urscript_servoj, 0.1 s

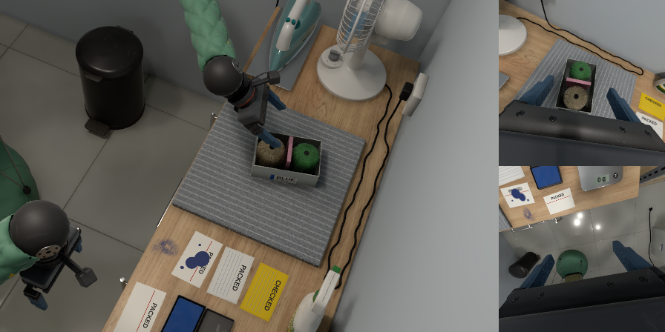R joints 77 53 -55 104 87 -115 48, 761 -344 320, 0 0 -100, 0 -100 0, 110. L joints 84 40 -85 93 43 -75 72, 994 230 197, 68 18 -71, 26 -97 0, 100. Torso joints 631. Camera 1101 -626 1447, -9 50 -86, 92 38 12
servoj([1.3454, 0.9179, -0.9617, 1.8084, 1.5245, -2.0130, 0.8357]) # right
rq_move(0) # right
servoj([1.4736, 0.7032, -1.4813, 1.6172, 0.7532, -1.3085, 1.2605]) # left
rq_move(24) # left
set_torso([0.631])

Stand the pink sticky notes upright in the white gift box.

halt
